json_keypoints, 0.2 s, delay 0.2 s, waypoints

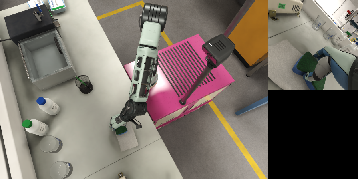R 615 245 33, 0 0 -100, 100 -7 0, 41, tips 14 8 105, 17 62 106, 4 60 106, -11 58 103, -23 57 92. Camera 631 453 1027, -18 -34 -92, -90 44 1
{"arm": {"points": [615.8, 244.5, 153.1, 585.1, 247.2, 33.2, 645.9, 242.9, 33.0], "thumb": [14.4, 7.9, 104.9], "index": [17.4, 62.4, 105.8], "middle": [3.6, 60.4, 105.6], "ring": [-11.3, 57.5, 102.8], "little": [-23.1, 56.5, 91.6]}}

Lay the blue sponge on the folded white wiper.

{"arm": {"points": [619.5, 241.6, 145.6, 596.4, 243.7, 25.7, 641.8, 240.5, 25.5], "thumb": [13.1, 16.9, 104.4], "index": [17.4, 58.6, 105.6], "middle": [3.8, 59.0, 105.3], "ring": [-10.8, 54.8, 102.2], "little": [-23.2, 56.0, 91.4]}}
